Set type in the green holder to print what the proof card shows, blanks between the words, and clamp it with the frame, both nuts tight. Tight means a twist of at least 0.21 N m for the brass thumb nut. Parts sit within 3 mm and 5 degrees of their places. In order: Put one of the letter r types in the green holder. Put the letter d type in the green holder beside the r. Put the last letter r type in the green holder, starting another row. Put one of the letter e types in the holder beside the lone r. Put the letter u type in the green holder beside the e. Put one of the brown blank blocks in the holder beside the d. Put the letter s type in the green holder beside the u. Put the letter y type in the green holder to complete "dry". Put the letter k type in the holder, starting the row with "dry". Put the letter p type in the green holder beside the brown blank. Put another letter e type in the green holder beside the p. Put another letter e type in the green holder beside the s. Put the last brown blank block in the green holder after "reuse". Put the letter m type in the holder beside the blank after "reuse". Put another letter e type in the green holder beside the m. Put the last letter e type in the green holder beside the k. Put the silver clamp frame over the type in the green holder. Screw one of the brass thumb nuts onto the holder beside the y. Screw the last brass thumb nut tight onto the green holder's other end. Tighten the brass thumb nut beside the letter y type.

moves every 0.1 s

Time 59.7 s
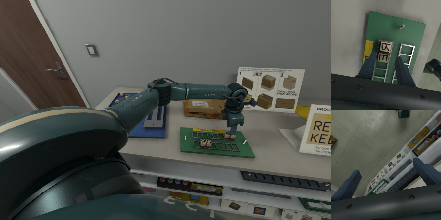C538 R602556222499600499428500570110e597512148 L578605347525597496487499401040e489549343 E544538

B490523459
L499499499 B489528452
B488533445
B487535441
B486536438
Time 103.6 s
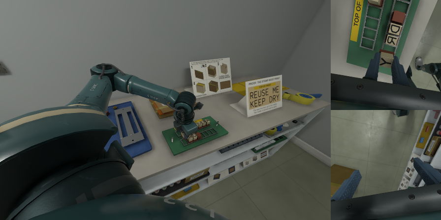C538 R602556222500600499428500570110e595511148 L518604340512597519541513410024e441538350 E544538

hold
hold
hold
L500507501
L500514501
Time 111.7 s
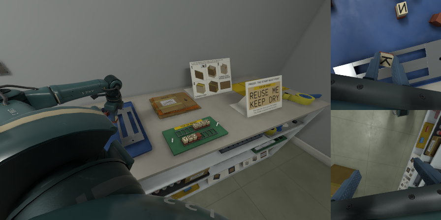C538 R602556222500600499428500570110e595511148 L426604367475597499508503600024e390542313 E544538

L564497497495535498500
L564498496495535497500
L564499495495535497500
L564499495495535497500
L564500494495535497500
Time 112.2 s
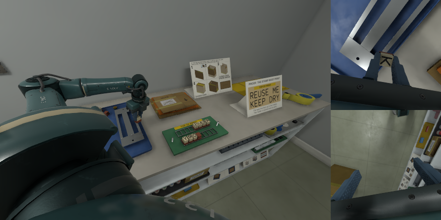C538 R602556222500600499428500570110e595511148 L456603366480598504562509578024e404540330 E544538

L563500496496534498500
Re500500499 L564499497497535498500e544493531
L564499497497535499500
L564499496497535499500
L563500494498535499500
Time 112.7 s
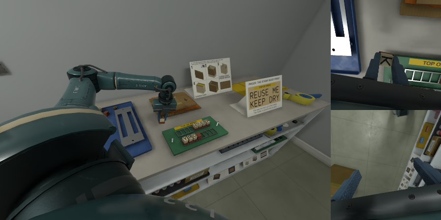C538 R602556222500600499428500570110e595511147 L493603363486599508598512518024e428538346 E544538

L563500495499534499500
L564499496499535500500
L565498496499535500500
L563499495499535500500e555497504
L563499495500536500500e555498500
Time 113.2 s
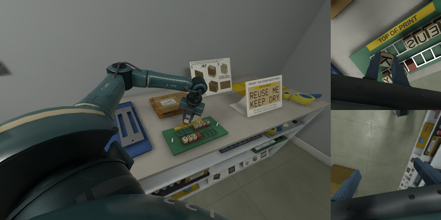C538 R602556222500600499428500570110e595511147 L526603361493599512589512455024e457537351 E544538

Re502504500 L563499495501535500500e553499496
L564500495500535500500e555500491
L559500496500532500500e551501488
L553500496500529500500e544503486
L537502497501521499500e531506490
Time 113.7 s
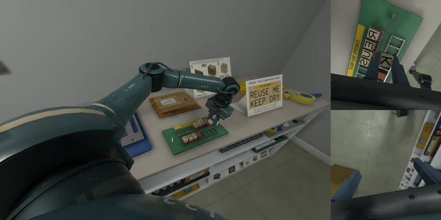C538 R602555222500600499428500570110e595511148 L559601359500599514547512413024e485536346 E544538

L522505499501513499500e518504492
L509505501500506499500e507504498
L502503502e502504500
hold
hold
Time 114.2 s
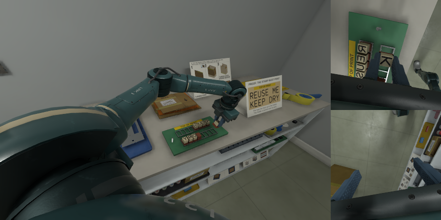C538 R602556222500600499428500570110e595512147 L565604359503599514536512408024e490539344 E544538

L499501500
hold
L500502500
L500507501
L499514501
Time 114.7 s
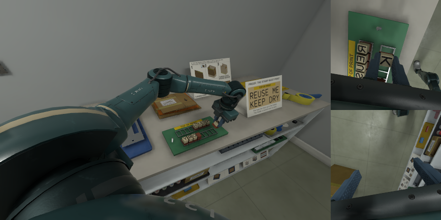C538 R602556222500600499428500570110e595512148 L565606359503599514536512408024e490540344 E544538

L499517501
L499515500
L500512500
L500509500
L500507501
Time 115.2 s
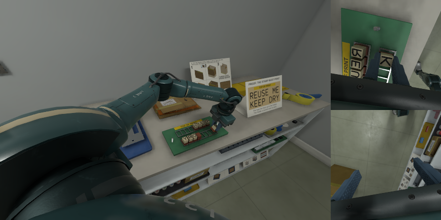C538 R602556222500600499428500570110e595512147 L564613359503599514536512408024e490544344 E544538

L500506500
L503504499
L505502498500500499500
L502503498499499494500
L499504499498499487500
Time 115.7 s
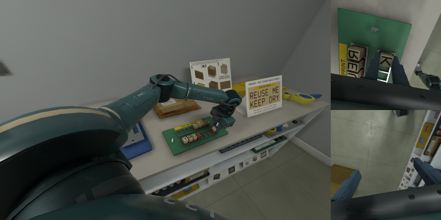C538 R602556222500600499428500570110e595512148 L565615359505599514537511408024e490545344 E544538

L498506500497499483500
L497505500497500485500
L498503499498500492500
L499503499499500498500
hold
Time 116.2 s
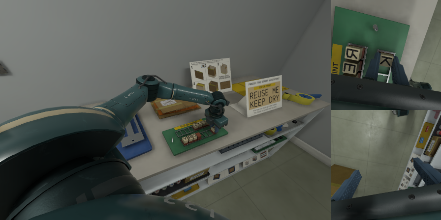C538 R602556222500600499428500570110e595512148 L564616359525596511539500408024e478547348 E544538

hold
L500502499500500500516
hold
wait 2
L500502499499500501500
hold
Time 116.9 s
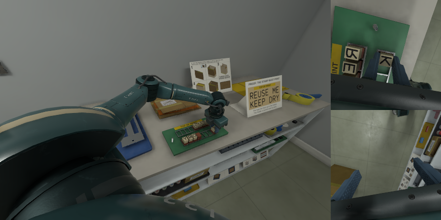C538 R602556222500600499428500570110e595512148 L564617358525596510539500408031e478547348 E544538

hold
hold
hold
hold
L500496500
L500487500
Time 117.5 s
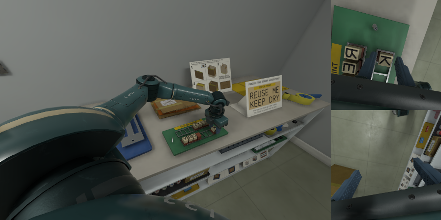C538 R602556222500600499428500570110e595512147 L564616358524596510539500408040e478547348 E544538

L492478502500501500500
L478473505501504502500
L460479510501507504500
L445489515500509505500
L437499517500510505500
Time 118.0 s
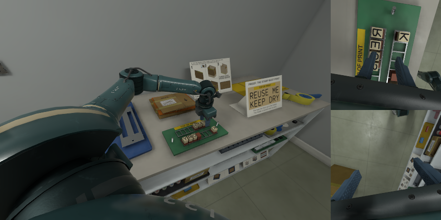C538 R602556222499600499428500570110e595512148 L545606363520597509529502404040e464542351 E544538

L435502517501511505500e446494500
L435502516501511506500
L434501515500511506500
L435501515500511506500
L436501516501511506500
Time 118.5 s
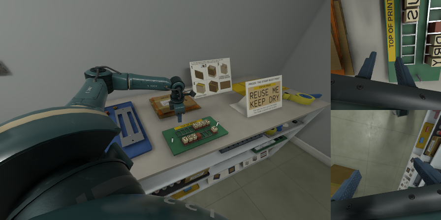C538 R602556222499600499428500570110e595512148 L515606371514599507511506401040e436540348 E544538

L436501517501511506500
L436501517500511506500
L435501518500511506500
L434501518501511506500
L435501518501511505500
